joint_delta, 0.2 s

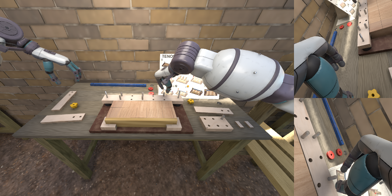R joints 120 37 -75 115 53 -77 27, 768 -14 123, 29 -21 -93, 73 68 7, 11, tips 22 36 153, 23 80 155, 9 54 93. L joints 107 78 -51 90 111 -83 -42, 691 529 175, 0 0 -100, -57 82 0, 68, tips 21 -14 153, 29 -102 155, 6 -102 155. Torso joints 281. Camera 264 14 424, 79 12 -60, 15 -99 0

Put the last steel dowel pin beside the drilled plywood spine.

R510536516532527490492499t500499500i500500500m500500500 L500500500501500500501499t500501500m500500500
